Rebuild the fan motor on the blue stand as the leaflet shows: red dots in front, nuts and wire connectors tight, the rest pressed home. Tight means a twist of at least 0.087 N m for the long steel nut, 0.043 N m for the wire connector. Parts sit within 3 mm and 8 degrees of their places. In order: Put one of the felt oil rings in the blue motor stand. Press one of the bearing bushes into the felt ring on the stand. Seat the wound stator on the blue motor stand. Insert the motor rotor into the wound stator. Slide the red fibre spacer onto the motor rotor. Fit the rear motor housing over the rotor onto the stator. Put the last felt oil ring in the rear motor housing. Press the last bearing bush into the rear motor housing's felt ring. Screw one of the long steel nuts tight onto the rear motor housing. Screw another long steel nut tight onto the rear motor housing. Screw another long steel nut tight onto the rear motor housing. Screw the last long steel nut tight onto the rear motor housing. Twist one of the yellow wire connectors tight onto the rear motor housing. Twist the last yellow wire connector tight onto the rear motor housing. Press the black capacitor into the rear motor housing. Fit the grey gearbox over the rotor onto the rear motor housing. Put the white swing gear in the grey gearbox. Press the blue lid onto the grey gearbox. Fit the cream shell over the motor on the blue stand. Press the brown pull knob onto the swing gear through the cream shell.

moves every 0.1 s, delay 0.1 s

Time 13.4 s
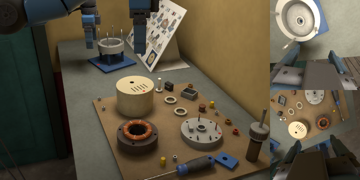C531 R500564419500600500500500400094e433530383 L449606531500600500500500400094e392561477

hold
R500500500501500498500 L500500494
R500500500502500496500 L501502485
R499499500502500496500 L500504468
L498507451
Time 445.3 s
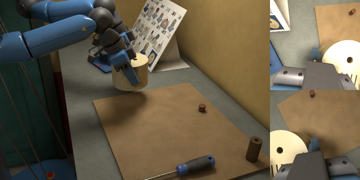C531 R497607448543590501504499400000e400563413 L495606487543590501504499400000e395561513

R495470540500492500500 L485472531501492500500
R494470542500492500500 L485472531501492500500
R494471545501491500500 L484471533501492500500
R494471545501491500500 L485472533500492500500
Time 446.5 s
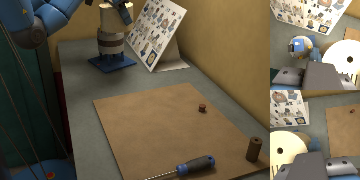C531 R490572499540590517540500408000e423559436 L474572534540590517541499409000e384563520

R489479549501490501500 L485480534501491501500
R489482550501490500500 L485483534501491500500
R489486550501490499500 L485487534501491499500
R489498547500491500500 L485499533501492500500
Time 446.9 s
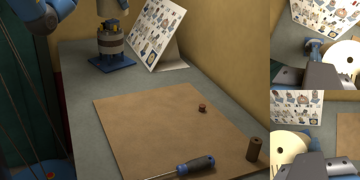C531 R487563518538590523552500415000e428554449 L467563551537590522553499415000e386562523

R490511541500492501500 L487512528501493501500
R492524526500495501500 L493524516
R495532511 L498532504
R496534504 L501533497501500500500
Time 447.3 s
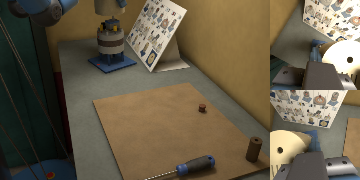C531 R485568534535590526561500420000e429551456 L461568564534590526561499421000e382563523

R496532502 L502531495
R495525502 L502525495
R496517504 L501518496500500500500
R496508505 L502509497
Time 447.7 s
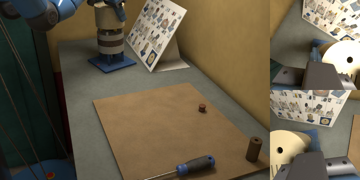C531 R484582533534590526561500421000e426553452 L461581564534590527561500421000e375563519

hold
hold
hold
R498502506500497499500 L501502495500498500500
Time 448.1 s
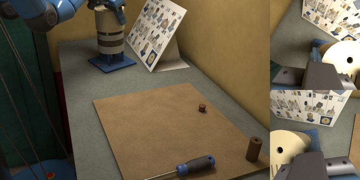C531 R484584534534590526561500421000e426553451 L461584564534590526562500421000e374563519

R500506508500495499500 L501506495500496500500
R499506507500496500500 L502507496500497500500
R497505506 L503506496
R497504505 L503505496
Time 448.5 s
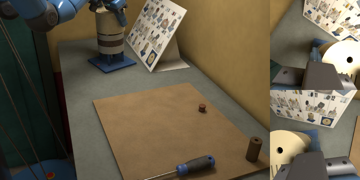C531 R485587535533590528564500424000e427553451 L460586564533590528565500424000e373563518

R497503504 L503504496
R496504504 L502504496
R496507504 L502507496
R496509503 L502510495
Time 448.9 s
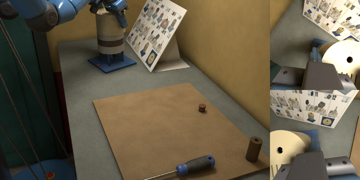C531 R485588535533590528565500424000e427553451 L460587564533590528565500424000e372563518

R496510503 L502511495
R496508505 L502510496
R496504505 L503505496
R496507504 L503507495
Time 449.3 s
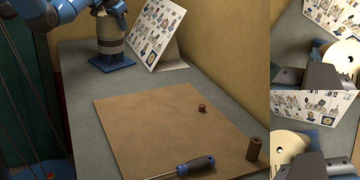C531 R485591535533590528565500424000e426554451 L460591564533590528565500424000e371563518

R496509504 L503509496
R496511504 L503512496
R497513505 L504513497
hold
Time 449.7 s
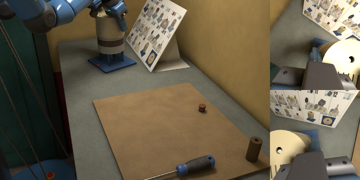C531 R485592535533590529565501424000e426554450 L460591564534590529565499424000e370563517

hold
hold
hold
R498507504 L504507497
R498508504 L504508497
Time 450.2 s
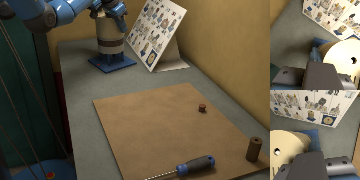C531 R485593535533590529565501424000e426554450 L460593564534590528565499424000e370563517

L505509497
R497508504 L505509497
hold
R498508504
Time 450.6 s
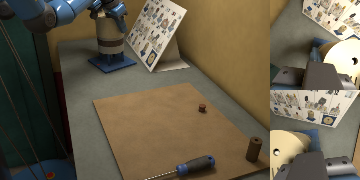C531 R485594535533590529565501424000e426554450 L460593564534590528565499424000e370563517

hold
hold
R497504504 L504504497
R497501504 L504501497
R497498505 L504499497
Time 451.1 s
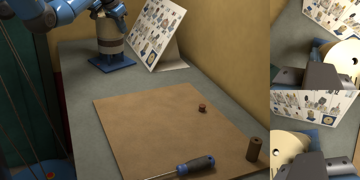C531 R485594535533590529565501424000e426554450 L460593564534590528565499424000e370563517

R497495505 L503496497
R497492504 L503493497
R497490504 L504491496
R497490504 L504490496
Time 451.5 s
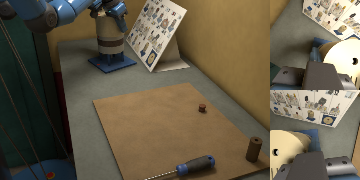C531 R485593535532590528565500424000e426554451 L460592564533590527565499424000e370563517

R497489505 L504490496
R496488505 L504488496
R496485505 L503486495
R496483505 L502483496
